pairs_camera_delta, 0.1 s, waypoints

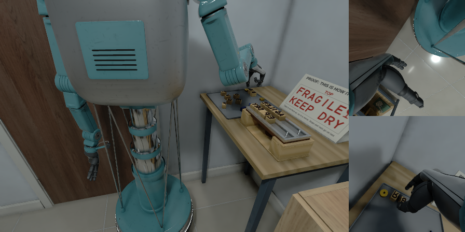R 449 -179 1032, -1 76 65, 100 -4 6, 27, tips 14 18 124, 15 76 126, 6 43 74. L -415 309 906, -2 92 -40, 23 -38 -90, 96, tips 15 12 123, 21 -106 124, 4 -106 125. Base. Camera 1268, -3 -85 -52

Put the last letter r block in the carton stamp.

R: position x=+5 y=+6 z=+21 rotation rx=+0.7 ry=+0.3 rz=-0.1 grip=-1 thumb thumb_x=+0 thumb_y=+0 thumb_z=+0 index index_x=+0 index_y=-1 index_z=-1 middle middle_x=+0 middle_y=+0 middle_z=-1 | L: position x=+0 y=+0 z=+1 rotation rx=+0.2 ry=+0.0 rz=+0.0 thumb thumb_x=+0 thumb_y=+0 thumb_z=+0 | base forward=+0 left=+0 turn_left=+0.0
